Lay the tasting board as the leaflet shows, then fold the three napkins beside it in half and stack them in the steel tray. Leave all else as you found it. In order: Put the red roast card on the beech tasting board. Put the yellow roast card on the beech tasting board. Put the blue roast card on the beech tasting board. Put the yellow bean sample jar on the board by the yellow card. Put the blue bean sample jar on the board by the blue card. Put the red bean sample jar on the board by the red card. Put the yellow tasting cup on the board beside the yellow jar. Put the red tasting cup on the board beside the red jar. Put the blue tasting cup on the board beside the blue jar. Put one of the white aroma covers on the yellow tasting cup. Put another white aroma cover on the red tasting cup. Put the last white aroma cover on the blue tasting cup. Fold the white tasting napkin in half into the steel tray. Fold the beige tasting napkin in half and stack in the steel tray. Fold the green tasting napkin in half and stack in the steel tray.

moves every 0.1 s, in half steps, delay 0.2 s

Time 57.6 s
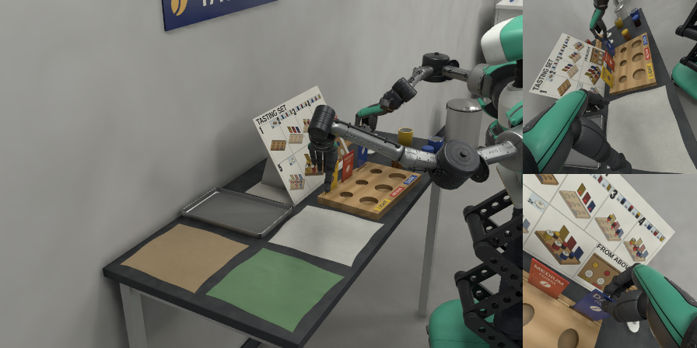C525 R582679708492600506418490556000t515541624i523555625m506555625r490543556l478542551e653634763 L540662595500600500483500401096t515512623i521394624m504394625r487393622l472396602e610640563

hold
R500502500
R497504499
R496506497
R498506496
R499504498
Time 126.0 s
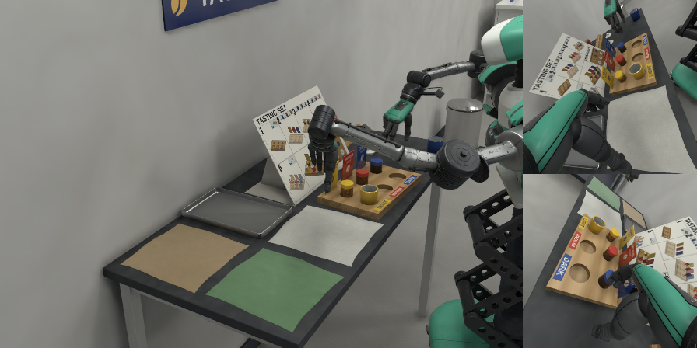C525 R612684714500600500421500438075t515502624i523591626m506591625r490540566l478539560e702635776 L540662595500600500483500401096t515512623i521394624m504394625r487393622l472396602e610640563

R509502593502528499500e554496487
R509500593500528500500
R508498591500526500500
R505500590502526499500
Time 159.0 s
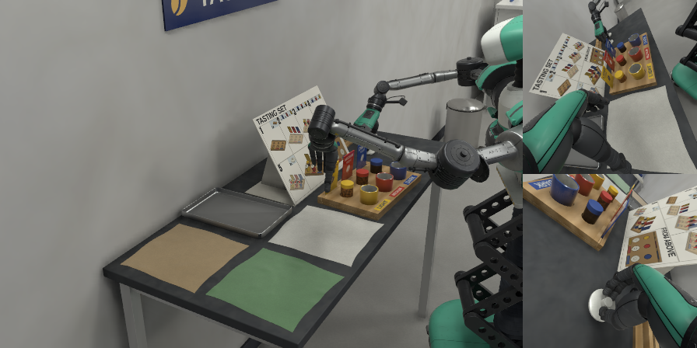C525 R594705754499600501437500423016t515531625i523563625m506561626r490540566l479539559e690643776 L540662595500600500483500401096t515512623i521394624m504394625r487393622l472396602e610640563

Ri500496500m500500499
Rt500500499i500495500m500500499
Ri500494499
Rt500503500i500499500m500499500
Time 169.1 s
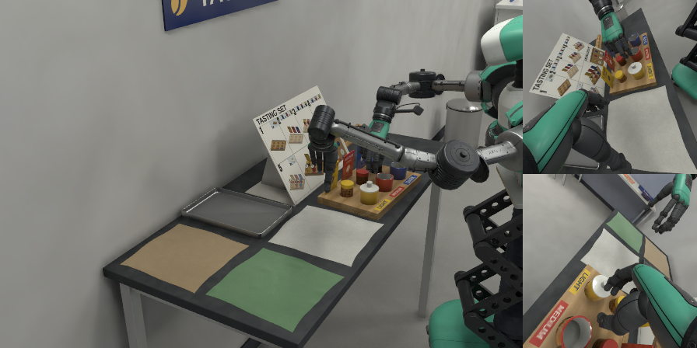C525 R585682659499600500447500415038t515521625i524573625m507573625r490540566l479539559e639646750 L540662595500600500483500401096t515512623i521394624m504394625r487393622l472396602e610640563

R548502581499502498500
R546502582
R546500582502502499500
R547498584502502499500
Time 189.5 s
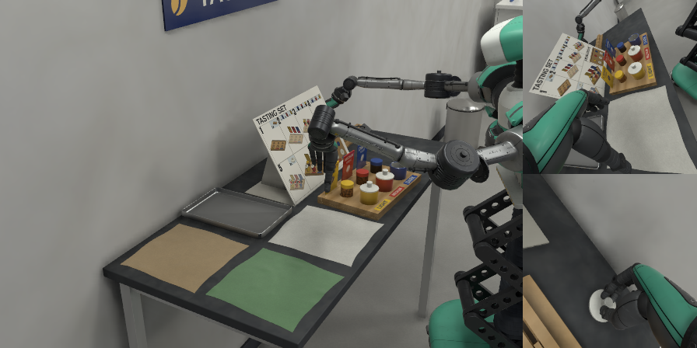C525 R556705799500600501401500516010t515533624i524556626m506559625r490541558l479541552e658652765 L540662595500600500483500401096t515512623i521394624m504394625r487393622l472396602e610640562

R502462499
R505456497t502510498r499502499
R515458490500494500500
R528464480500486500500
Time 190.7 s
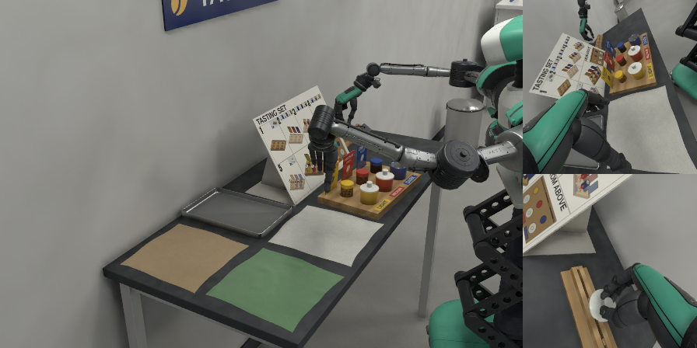C525 R578690783499600502402500482009t515533625i524555626m506559625r490543555l478542551e683644775 L540662595500600500483500401096t515512623i521394624m504394625r487393622l472396602e610640563

R573492445497466499500
R567492443497466499500
R563492439499466498500
R556492436499468498500
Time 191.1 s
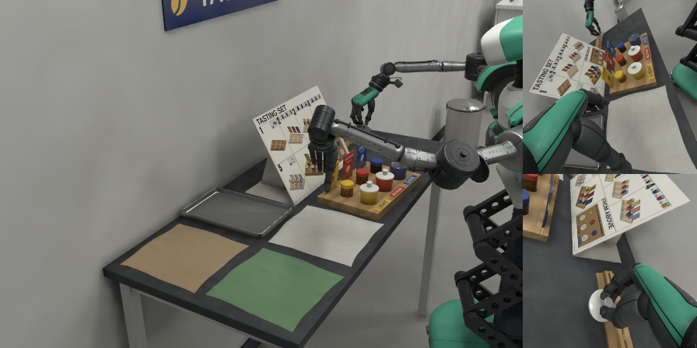C525 R593689771499600501409500459009t515533625i524555626m506559625r490543555l478542551e697638776 L540662595500600500483500401096t515512623i521394624m504394625r487393622l472396602e610640563

R553494433497470499500t503512496
R546494430497472499500e525488496
R539492425499472498500e521498498
R532490419499474498500
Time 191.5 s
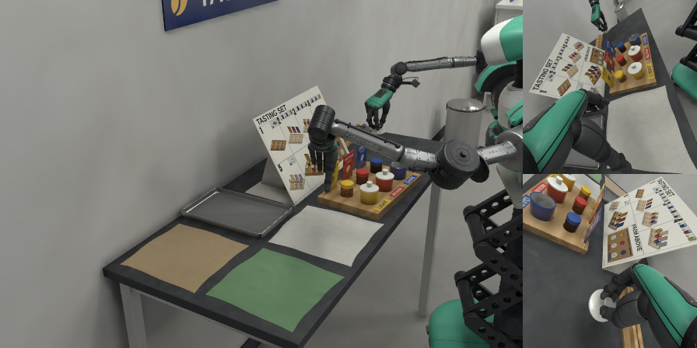C525 R605687757499600501420500440009t515533625i524555626m506559625r490543555l478542551e706632775 L540662595500600500483500401096t515512623i521394624m504394625r487393622l472396602e610640563

R530490416499474498500
R529490414497476499500
R528494412497476499500
R525498412500474500500
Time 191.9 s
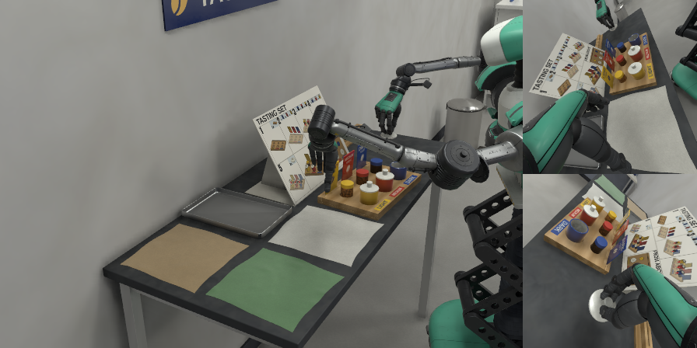C525 R612685740500600501433501426009t515533624i524555626m506559625r490543555l478542551e709632775 L540662595500600500483500401096t515512623i521394624m504394625r487393622l472396602e610640562

R521498412500474500500
R513496411500476500500
R505496411497482499500
R494496412497488499500
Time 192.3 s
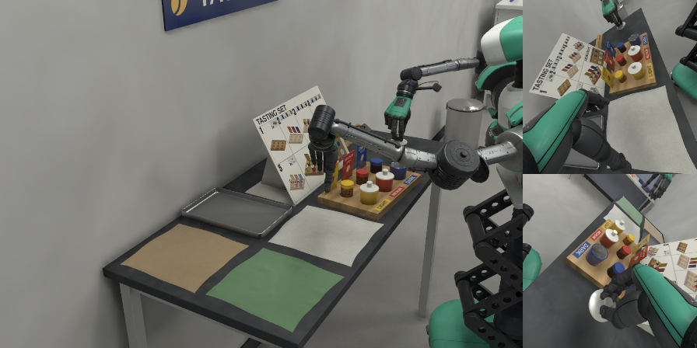C525 R617685722499600501447501415009t515533624i524555626m506559625r490543555l478542551e706633775 L540662595500600500483500401096t515512623i521394624m504394625r487393622l472396602e610640562

R484498415
R478500421500498500500
R475500427
R473498437
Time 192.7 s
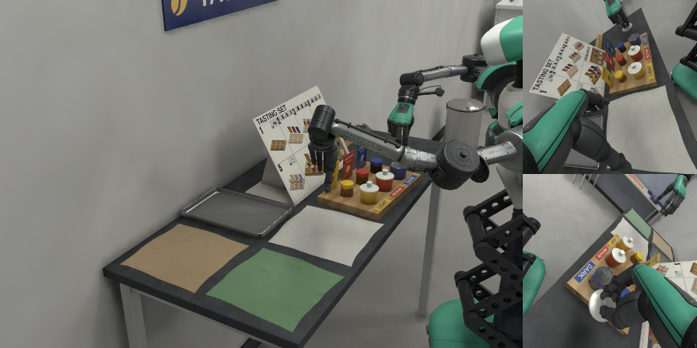C525 R615685704500600500454500411009t515533624i524555626m506559625r490543555l478542551e693640776 L540662595500600500483500401096t515512623i521394624m504394625r487393622l472396602e610640562

R478498446e441518487
R483502455
R488508470
R495514482
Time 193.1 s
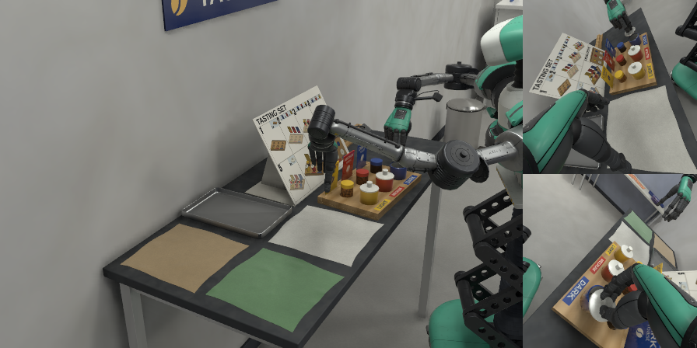C525 R610685691500600501454501411009t515533624i524555626m506559625r490543555l478542551e678646774 L540662595500600500483500401096t515512623i521394624m504394625r487393622l472396602e610640562

R498514492
R501512497
hold
Ri497491497
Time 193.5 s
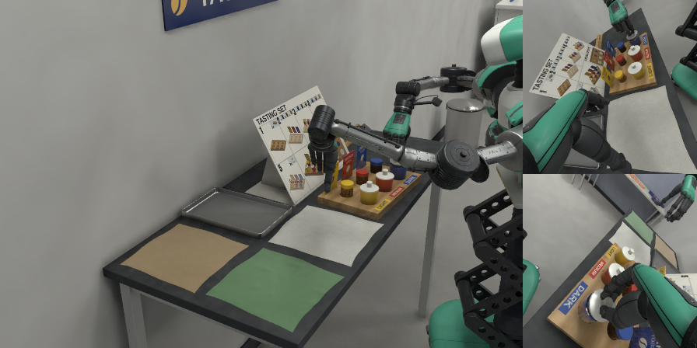C525 R609687688500600500454500411009t515533624i524555626m506559625r490543555l478542551e674648772 L540662595500600500483500401096t515512623i521394624m504394625r487393622l472396602e610640562

hold
hold
R500500500
R499502498
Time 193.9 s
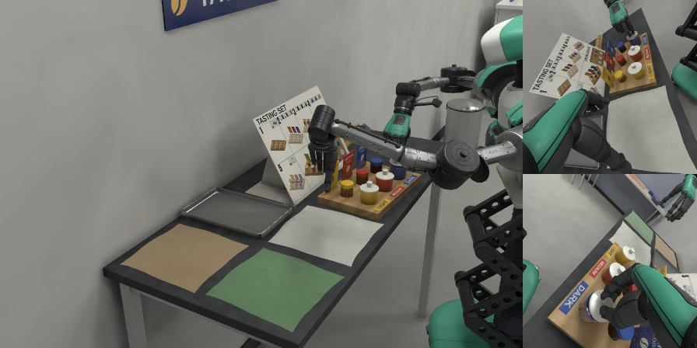C525 R609688688500600500454500411009t515533624i524555626m506558625r490543555l478542551e674649772 L540662595500600500483500401096t515512623i521394624m504394625r487393622l472396602e610640562

R501502497
R501502497
R501504497
R500506500
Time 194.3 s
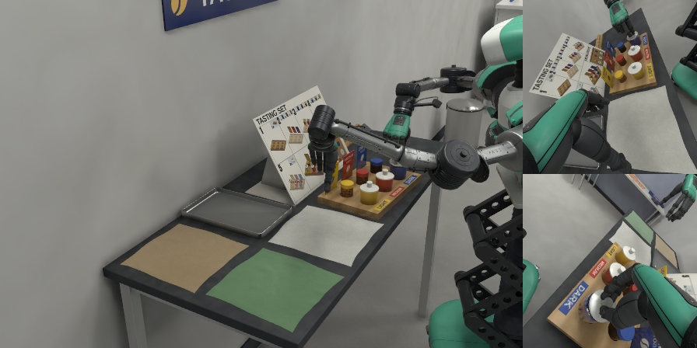C525 R609688687500600500454500411009t515533624i523555626m506558625r490543555l478542551e674649772 L540662595500600500483500401096t515512623i521394624m504394625r487393622l472396602e610640562

R500508500
R499508498
R501506497
R502506499
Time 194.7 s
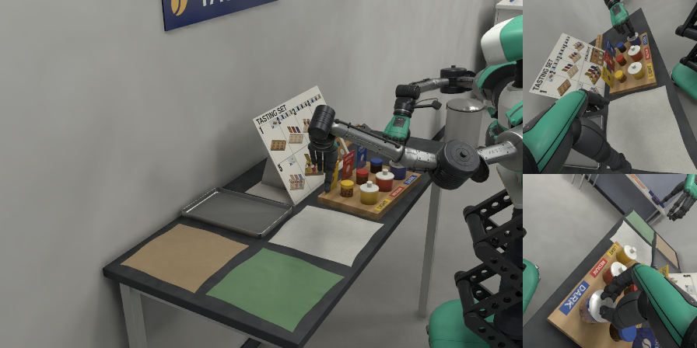C525 R609690687500600500454500411009t515533624i523555626m506558625r490543555l478542551e674649772 L540662595500600500483500401096t515512623i521394624m504394625r487393622l472396602e610640562

R502506499t501511497
R500504500
R500498500
hold
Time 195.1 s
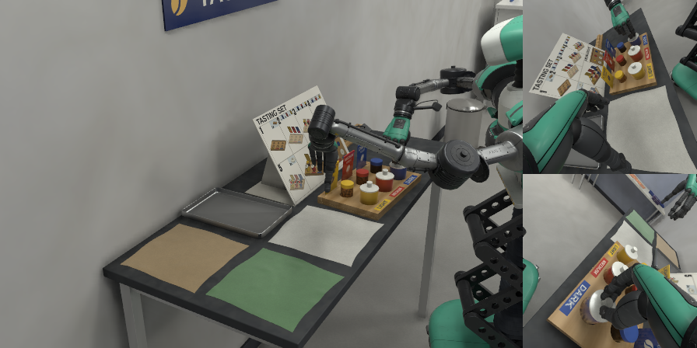C525 R609691687500600500454500411009t515532624i523554626m506558625r490543555l478542551e674650772 L540662595500600500483500401096t515512623i521394624m504394625r487393622l472396602e610640562

hold
hold
hold
hold
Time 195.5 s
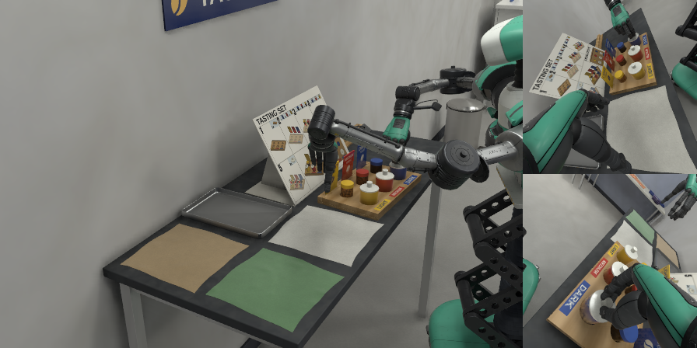C525 R608691687500600500454500411009t515532625i523554626m506558625r490543555l478542551e674650772 L540662595500600500483500401096t515512623i521394624m504394625r487393622l472396602e610640562

R500500500t501507498i499495498m500498499
Rt500501500i500499500m500499500
Rt500499500i500501500m500501500
Rt500499500i500502500m500502500
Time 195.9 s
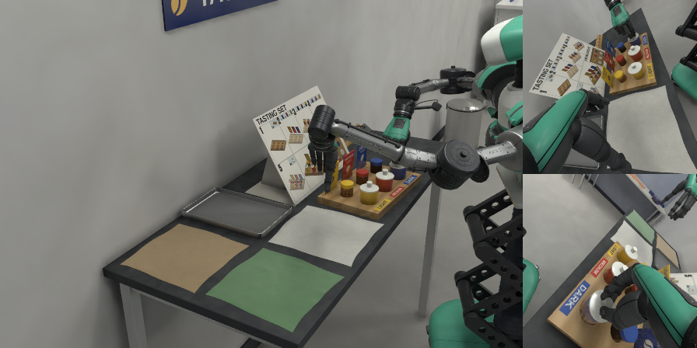C525 R608691687500600500454500411010t515532625i523555626m506558625r490543555l478542551e674650772 L540662595500600500483500401096t515512623i521394624m504394625r487393622l472396602e610640562

Rt500498500i500502500m500502500
Rt500498500i500503500m500503500
Rt500494500i499510500m500507500r500498502l500499502
Rt501489499i500516499m500512500r500499504l500499503
Rt501489499i500516499m500512500r500498507l501498506
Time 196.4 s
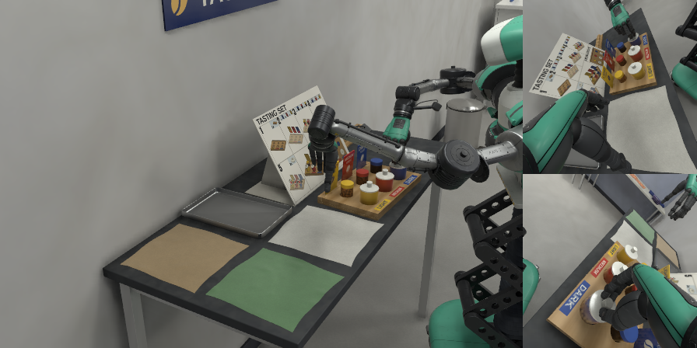C525 R608691687500600500454500411015t514529625i524557626m506561625r490543555l478542551e674650772 L540662595500600500483500401096t515512623i521394624m504394625r487393622l472396602e610640562

Rt501494500r500499506l500500504
Rt500498500m500504500r500499503l500500502
Rr500500502l500500502
Rr500500502
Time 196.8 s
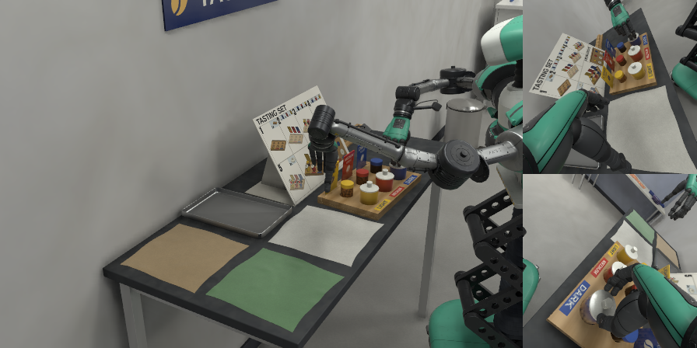C525 R608691687500600500454500411041t515518624i523574625m506574625r490541562l478540556e674650772 L540662595500600500483500401096t515512623i521394624m504394625r487393622l472396602e610640562

hold
Rr500500502l501500502
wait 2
R502492499l500499501
R502484499
R500476500
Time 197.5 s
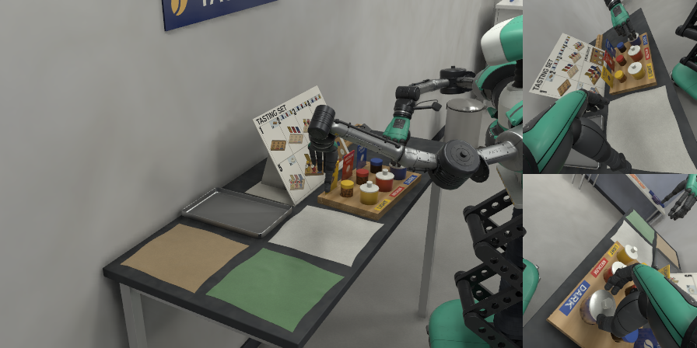C525 R608691687500600500454500411042t515518624i523575625m506575625r490541566l479540559e674650772 L540662595500600500483500401096t515512623i521394624m504394625r487393622l472396602e610640562

R500470500
R500458500
R502452499
R502454499
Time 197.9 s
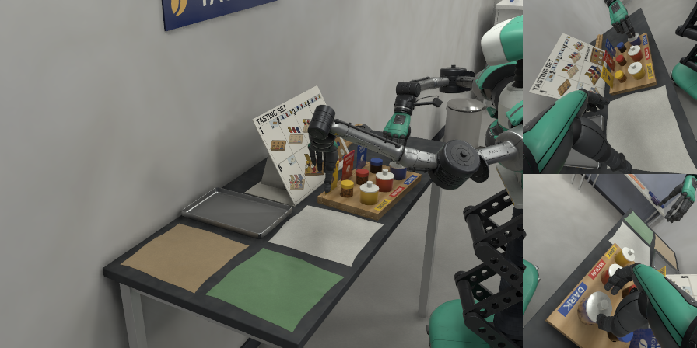C525 R609686687500600500454500411042t515518624i523575625m506575625r490541566l478539560e673649772 L540662595500600500483500401096t515512623i521394624m504394625r487393622l472396602e610640562

R500462500
R500472500
R501480502
hold
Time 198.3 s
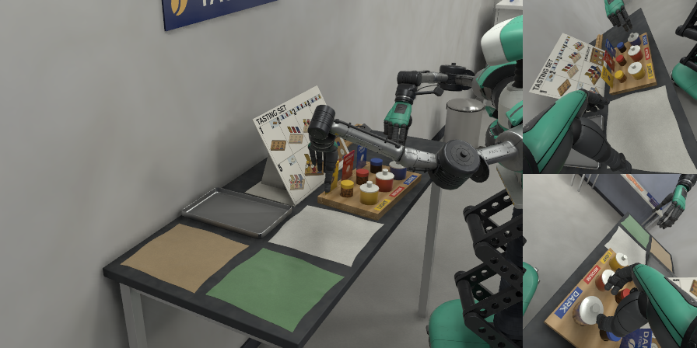C525 R609677687500600500454500411042t515518624i523575625m506575625r490541566l478539560e672647772 L540662595500600500483500401096t515512623i521394624m504394625r487393622l472396602e610640562

hold
R500500500
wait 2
B501504498
B503511496
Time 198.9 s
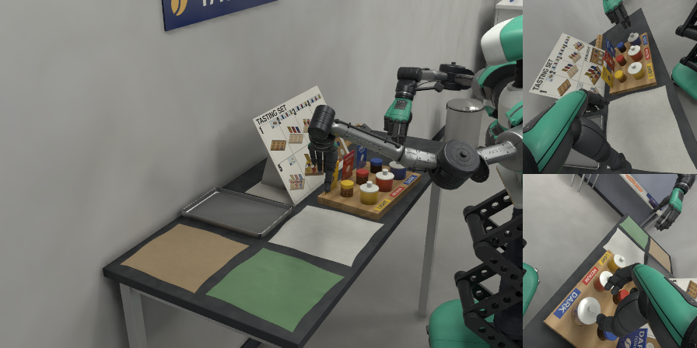C525 R609675687500600500454500411042t515518624i523575625m506575625r490541566l478539560e671646772 L540662595500600500483500401096t515512623i521394624m504394625r487393622l472396602e610640562

B505520493
B508527490
B510535486
B512542484
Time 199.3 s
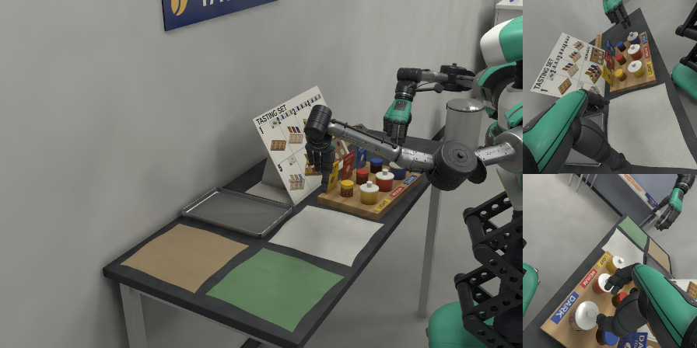C525 R607675684500600500453500412042t515518624i523575625m506575625r490541566l478539560e671646768 L538662592500600500482500402096t515512623i521394624m504394625r487393622l472396602e608640559

B513549481
B515554479
B517560477
B519564476
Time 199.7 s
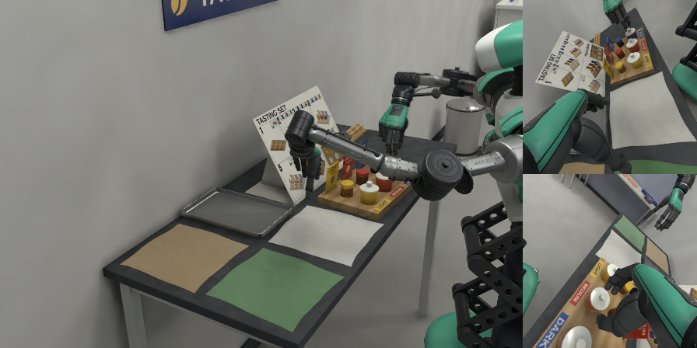C525 R601675671500600500448500414042t515518624i523575625m506575625r490541566l478539560e669646753 L527662583500600500477500403096t515512623i521394624m504394625r487393622l472396602e596640548

B520567475
B520569474
B520571473
B520571472
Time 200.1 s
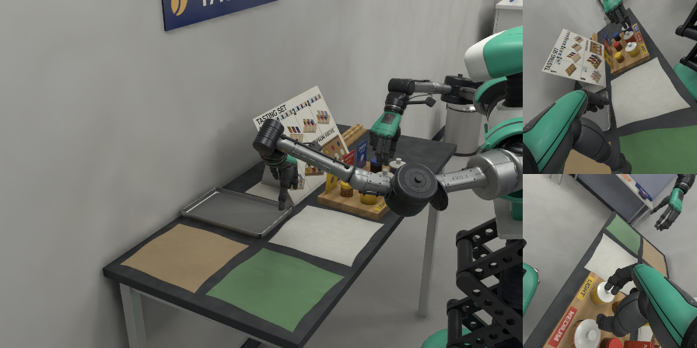C525 R590675652500600500442500418042t515518624i523575625m506575625r490541566l478539560e664646731 L510662570500600500470500405096t515512623i521394624m504394625r487393622l472396602e577640531

B520570473
B520568474
B520566475
B518563476
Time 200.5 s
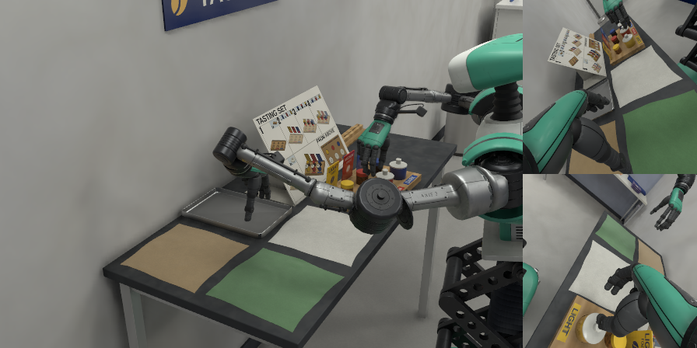C525 R577675633500600500436500423042t515518624i523575625m506575625r490541566l478539560e657646706 L491662557500600500463500407096t515512623i521394624m504394625r487393622l472396602e555640513

B516558478
B515552480
B513546482
B511540485
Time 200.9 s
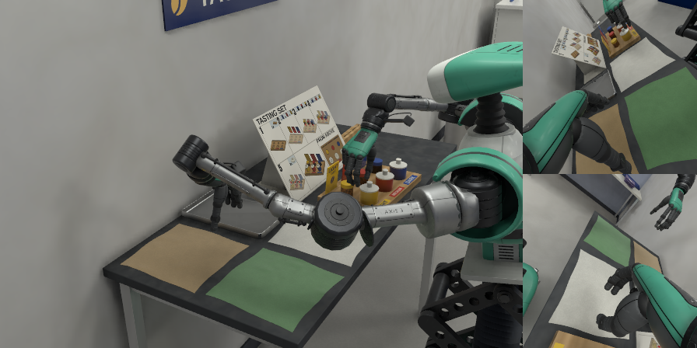C525 R565675618500600501431500428042t515518624i523575625m506575625r490541566l478539560e649646684 L473663548500600500457500410096t515512623i521394624m504394625r487393622l472396602e534640499

B509533488
B507525490
B504517493
B502508497
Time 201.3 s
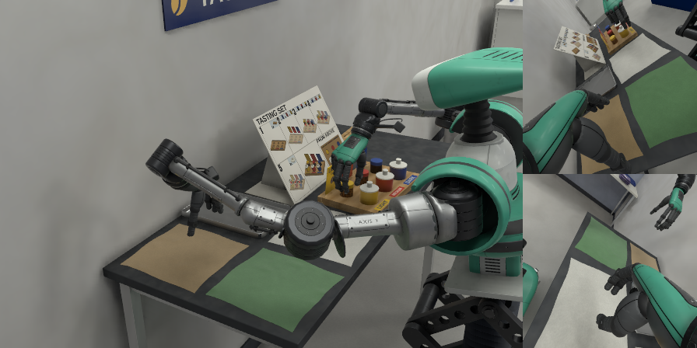C525 R556675609500600501428500431042t515518624i523575625m506575625r490541566l478539560e643646670 L462663543500600500453500412096t515512623i521394624m504394625r487393622l472396602e520640491

hold
hold
hold
hold
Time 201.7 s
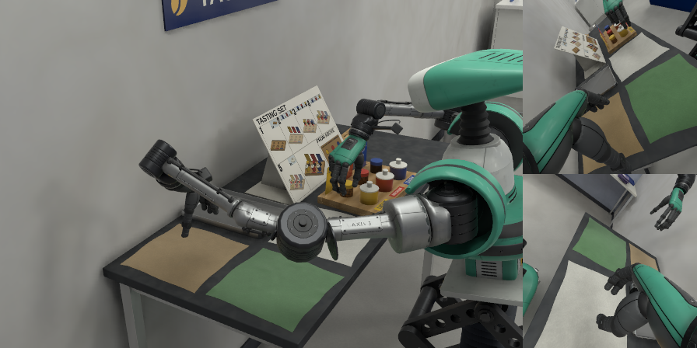C525 R555675607500600500427500431042t515518624i523575625m506575625r490541566l478539560e642646667 L461662542500600500452500412096t515512623i521394624m504394625r487393622l472396602e516640489

hold
hold
Li501500500r500513502l500503502
Li502500500m501500500r500540494l502524507
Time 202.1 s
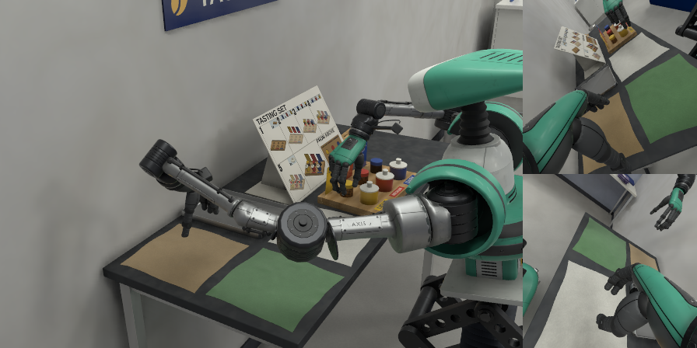C525 R555675607500600500427500431042t515518624i523575625m506575625r490541566l478539560e642646667 L460662542500600500452500412096t515512623i521394624m504394625r487393622l472396602e516640489

Lm502500500r502561468l506556494
Li502500500r503552450l507561465
Lr502525454l504539454
Lr501505474l502510464
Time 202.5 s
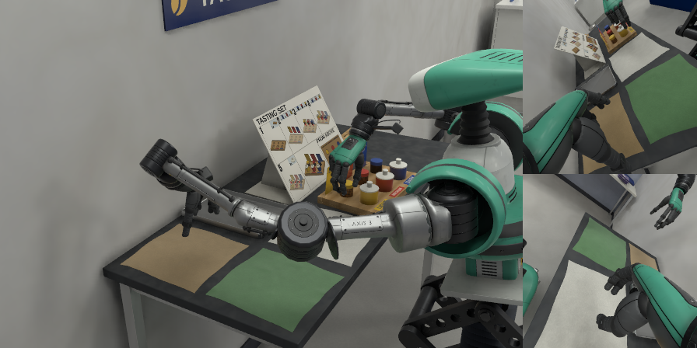C525 R555675607500600500427500431042t515518624i523575625m506575625r490541566l478539560e642646667 L461662542500600500452500412096t515512623i523394624m505394625r488447604l476438606e516640489

Ll500500488
Rt500501500m500499500 Lt500499500i500503501m500501500r500500496l501499494
Rt500504500i500496500m500496500 L504500503t500494501i500510501m500507500r500500498
R501502497 L509502509t500489501i500515501m500512500
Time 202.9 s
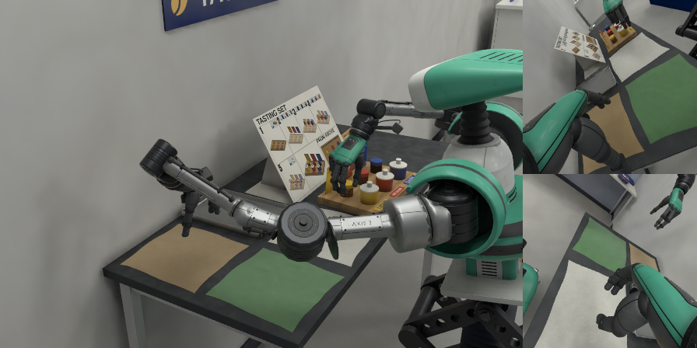C525 R555675607500600500427500431042t515518624i523575625m506575625r490541566l478539560e642646667 L461662542500600500452500412096t515512623i524395624m506394625r490460568l478462563e516640489

R503506496500498500500 L514506517t500485501i500512500m500512500
R503508496500496500500t500503500i500500501l501500499 L518510525t500487500i500510499m500512500
R504510495500496500500t500499500l501500500 L522512533t500488500i500511500m500512500
R505514493500494500500t500501500i500499500m500499500 L529512541t500487500i500512500m500512500
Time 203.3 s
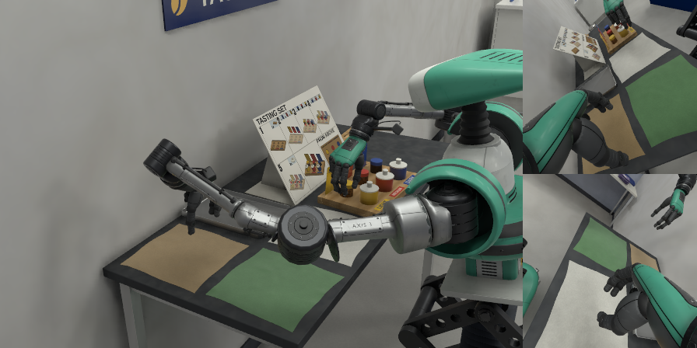C525 R556676607500600500428500430035t515522624i523572625m506571625r490541566l478539560e642646667 L463663545500600500452500412076t515499624i524410625m506406625r490460566l479461559e516641488

R507518492500494500500t500499500m501500500 L535516549500502500500t500487500i500513500m500512500
R509520491500492500500t500501500m501500500 L540522558t500489500i500511500m500512500
R509520491500492500500 L547528566t500491500i500505500m500510500
R509522488500490500500 L551528570t500498500i500503500m500505500
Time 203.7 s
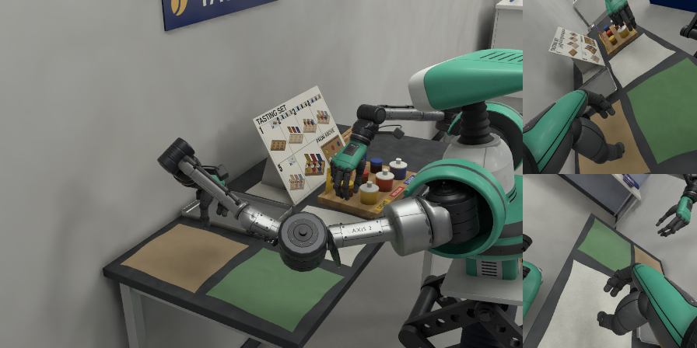C525 R557679605500600500431500428034t515522624i523571625m507571625r490541566l479539560e642647667 L469666554499600500451500413046t515484624i524425625m506421625r490460566l479461559e517645489

R509522486500490500500m499500500 L554526571502502499500t500498500m500503500e502520512
R509524484500490500500 L554526571t500498499i500503499m500502499
R510524485500490500500 L554528571t500501500i500501500m501501500
R509524486500490500500 L553530574500502500500t500498500i500501500m500501500
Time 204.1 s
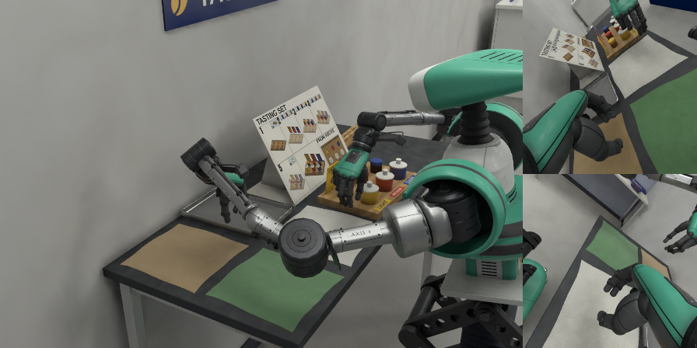C525 R558684603500600500436500423033t515523624i523571625m507571625r490541566l479539560e643649666 L479672569500600500451500413035t515479624i524429625m506429625r490460566l479461559e517651491

R507522487500492500500 L554528571t500492499i499503500m500504499r500500498l500500498
R507522487500492500500 L558528569t500499500i500499500m500499500r500500501l500500501
R507524487500490500500 L558530566m500499500r500500501l500500501
R507526487500490500500 L555532568r500500501
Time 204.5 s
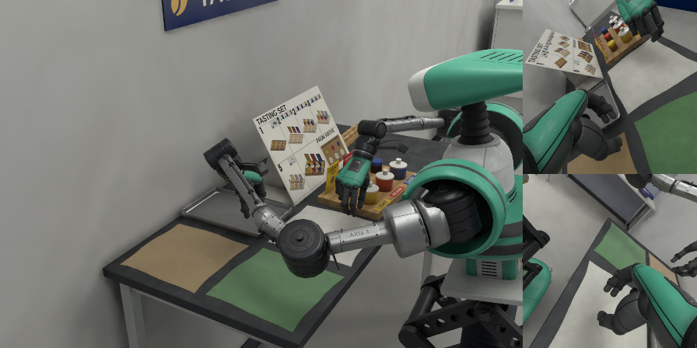C525 R560689600500600501441501419033t515523624i523571625m506571625r490541566l479539560e642651666 L491679584500600500450500414028t515474624i523432625m506431625r490460565l479461559e518655497

R505526488500492500500 L551532570500502500500e507510539
R502526492500492500500 L551526570
R503526494 L551522570
R502526495 L556526570502502499500
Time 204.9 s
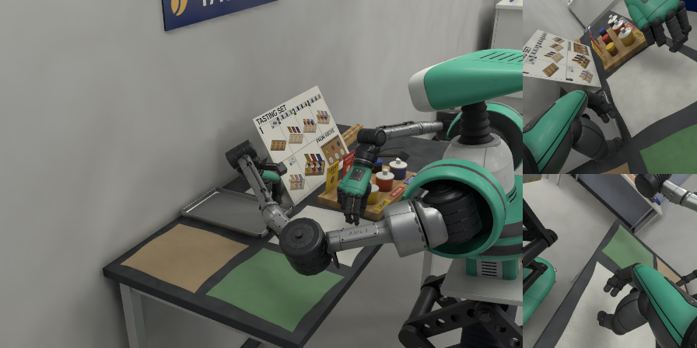C525 R561694597500600501447501415033t515523624i523571625m506571625r490541566l479539560e641653666 L502685598500600499449499414033t515477624i524429625m506430625r490460566l479461560e519658505

R501526497 L557528572
R502528499 L554530575
R502528499 L547534566
R502526499 L534540550
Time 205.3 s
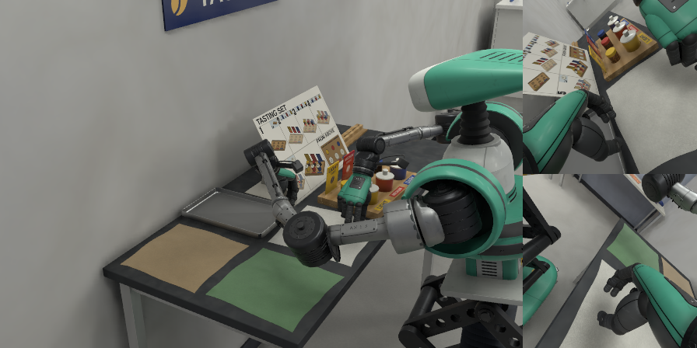C525 R561700597500600501448501414033t515523624i523571625m506571625r490541566l479539560e641655665 L514691613500600500448500415033t515477624i524429625m506430625r490460566l479461560e522660516

R500522500 L519548531
R498518501 L508550514
R497514499 L502544504
R499512498 L499538498
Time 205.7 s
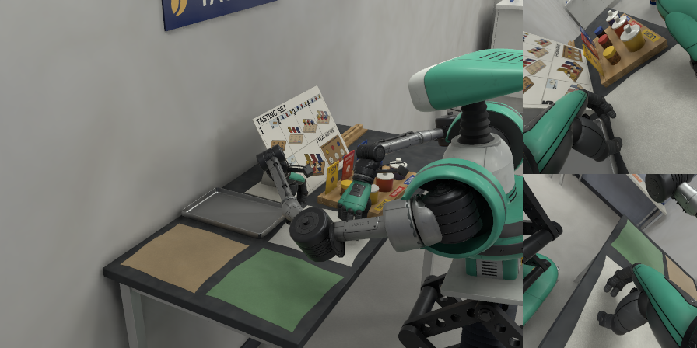C525 R562705597500600501448501415033t515523624i523571625m506571625r490541566l479539560e642657665 L520700623500600500448500415033t515477624i524429625m506430625r490460566l479461560e526663524

R499510498 L499528498e501506497
R500506500 L500520500
R500504500
L502504499
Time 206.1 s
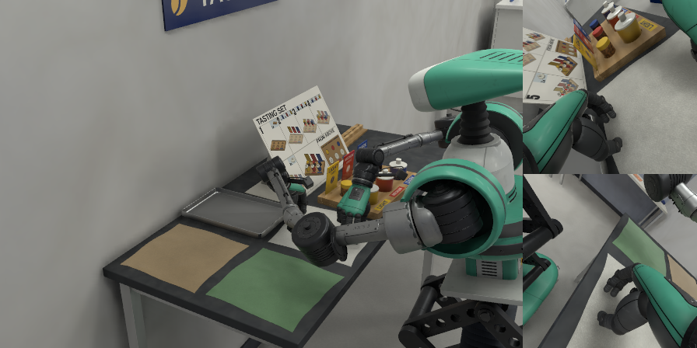C525 R561708596500600501448501414033t515523624i523571625m506571625r490541566l479539560e642658664 L520707623500600500448500415033t515477624i524429625m506430625r490460566l479461560e528666524

hold
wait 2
R500500500 L500502500
R500502500 L500504500
R500506500 L500506500
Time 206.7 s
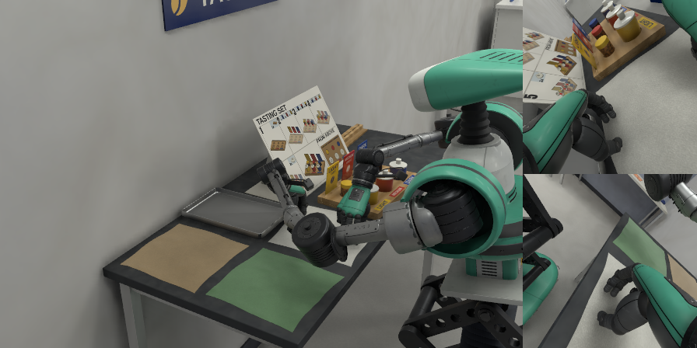C525 R561708597500600501448501414033t515523624i523571625m506571625r490541566l479539560e642658664 L520708623500600500448500415033t515477624i524429625m506430625r490460566l479461560e528666524

R502506499 L500506500
R502506499 L502506499
R500506500 L502508499
hold
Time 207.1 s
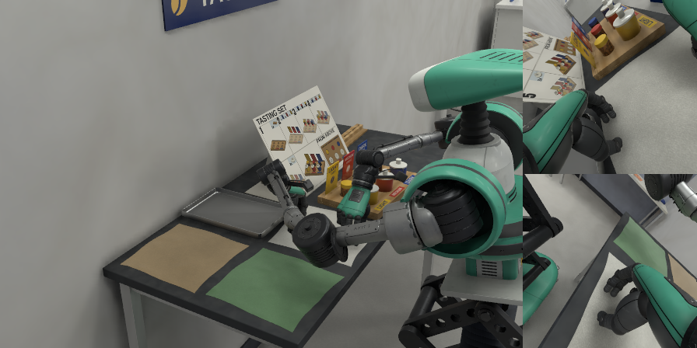C525 R561709597500600501448501415033t515523624i523571625m506571625r490541566l479539560e642658664 L520709623500600500448500414033t515478624i524429625m506430625r490460566l479461560e528667524

hold
Rt500503500i500497500m500497500 Lt501496500i500503500m500503500
Rt500504500i500496500m500496500 Lt501495500i500504500m500504500
Rm500496500 Lm500504500
Rt500505500i500496500m500495500 Li500505500m500504500
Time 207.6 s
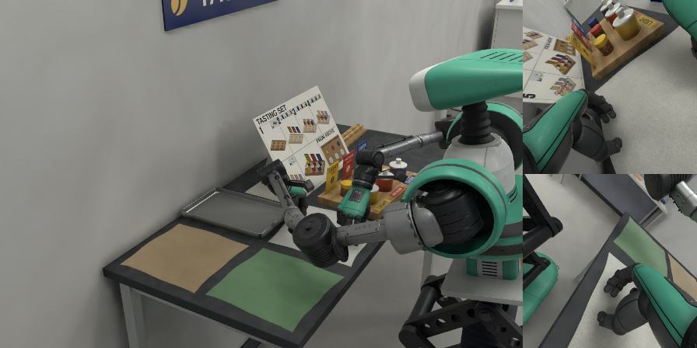C525 R561709596500600501448501415033t515523624i523570625m506570625r490541566l479539560e642659664 L520709623500600500448500414032t514478624i524430625m506431625r490460566l479461560e528667524

Rt500503500i500495500m500496500 L500506500t501495500i500505500m500504500
Rt500501500i500495500m500495500 Lt501500500i500505500m500504500
R500504500i500494500m500495500 Li500506500m500504500
Ri500498499m500495500 Li500506500m500504500
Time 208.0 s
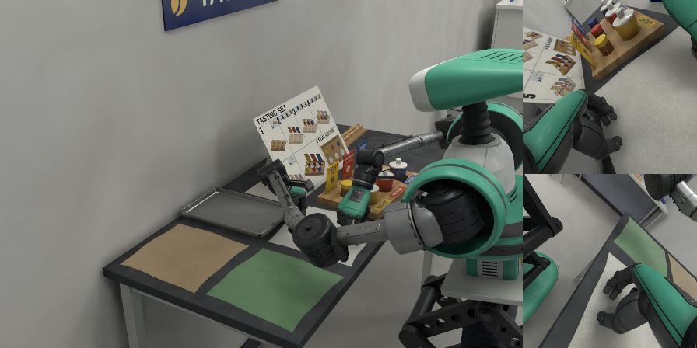C525 R561709596500600501448501415028t515523625i524568626m506564625r490541566l479539560e642659664 L520709623500600500448500414024t515474624i524434626m506436625r490460566l479461560e528667524

R503506501500500500500i500499499m500495500 L498508496i500501499m500504500
Rm500495500 L498508496498502501500i500501499m500504500
Rm500495500 Lm500504500
Ri500501500m500495500 Li500501500m500504500
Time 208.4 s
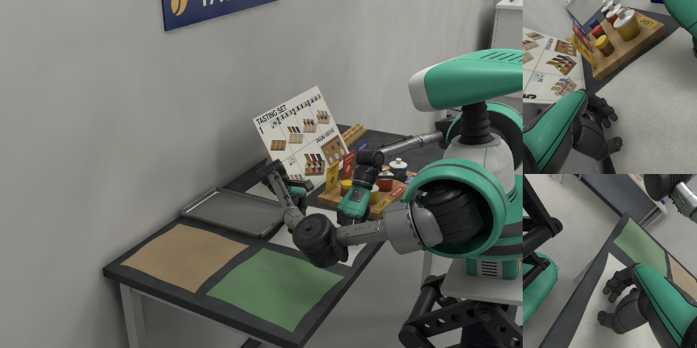C525 R561709596500600501448500415023t515524624i524566625m506558625r490541566l479539560e642659664 L520709623500600501448501415023t515476624i524435626m506441625r490460566l479461560e528667524

Rm500495500 Lm500504500
Rm500495500 L499508498m500505500
Rm500495500 Lm500505500
Rt501505499m500499499 Lm500505500
